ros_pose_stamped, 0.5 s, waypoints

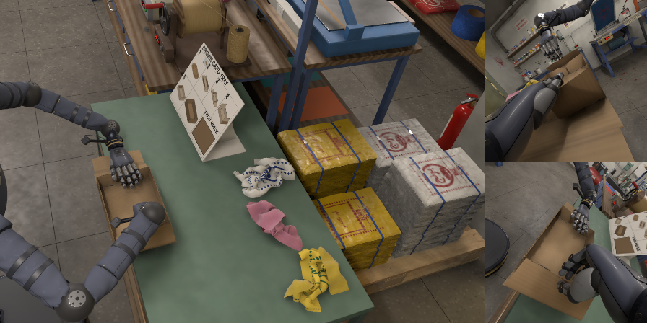R 494 -162 944, 0 -1 -100, 2 100 -1, 8, tips 15 33 123, 22 56 125, 5 57 125, -13 57 121, -27 54 109. L 482 133 835, -5 -52 -85, -16 85 -51, 26, tips 50 -106 74, 26 -140 101, 4 -154 102, -18 -145 98, -40 -124 84. Base. Camera 313 -1116 2270, 33 62 -72, 93 -36 11
right_pose: {position: {x: 0.4943, y: -0.1618, z: 0.9437}, orientation: {x: -0.009, y: -1.000, z: 0.006, w: 0.002}}
right_gripper: {position: 0.0081}
right_thumb: {thumb_x: 0.0155, thumb_y: 0.0330, thumb_z: 0.1235}
right_index: {index_x: 0.0221, index_y: 0.0556, index_z: 0.1249}
right_middle: {middle_x: 0.0047, middle_y: 0.0566, middle_z: 0.1253}
right_ring: {ring_x: -0.0129, ring_y: 0.0571, ring_z: 0.1212}
right_little: {little_x: -0.0272, little_y: 0.0539, little_z: 0.1088}
left_pose: {position: {x: 0.4824, y: 0.1326, z: 0.8354}, orientation: {x: 0.069, y: -0.960, z: 0.268, w: 0.045}}
left_gripper: {position: 0.0263}
left_thumb: {thumb_x: 0.0497, thumb_y: -0.1057, thumb_z: 0.0743}
left_index: {index_x: 0.0262, index_y: -0.1403, index_z: 0.1009}
left_middle: {middle_x: 0.0041, middle_y: -0.1537, middle_z: 0.1021}
left_ring: {ring_x: -0.0181, ring_y: -0.1446, ring_z: 0.0977}
left_little: {little_x: -0.0400, little_y: -0.1243, little_z: 0.0837}
base: {forward: 0.0000, left: 0.0000, turn_left: 0.000}

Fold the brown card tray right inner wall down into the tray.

right_pose: {position: {x: 0.4956, y: -0.1967, z: 0.9637}, orientation: {x: -0.011, y: -0.981, z: -0.194, w: 0.002}}
right_gripper: {position: 0.0624}
right_thumb: {thumb_x: 0.0154, thumb_y: 0.0069, thumb_z: 0.1242}
right_index: {index_x: 0.0210, index_y: 0.0870, index_z: 0.1252}
right_middle: {middle_x: 0.0042, middle_y: 0.0843, middle_z: 0.1254}
right_ring: {ring_x: -0.0129, ring_y: 0.0875, ring_z: 0.1215}
right_little: {little_x: -0.0284, little_y: 0.0876, little_z: 0.1097}
left_pose: {position: {x: 0.4798, y: 0.1346, z: 0.8230}, orientation: {x: 0.078, y: -0.960, z: 0.262, w: 0.065}}
left_gripper: {position: 0.0270}
left_thumb: {thumb_x: 0.0507, thumb_y: -0.1046, thumb_z: 0.0748}
left_index: {index_x: 0.0270, index_y: -0.1434, index_z: 0.0970}
left_middle: {middle_x: 0.0042, middle_y: -0.1528, middle_z: 0.1027}
left_ring: {ring_x: -0.0183, ring_y: -0.1446, ring_z: 0.0976}
left_little: {little_x: -0.0410, little_y: -0.1196, little_z: 0.0880}
base: {forward: 0.0000, left: 0.0000, turn_left: -0.001}
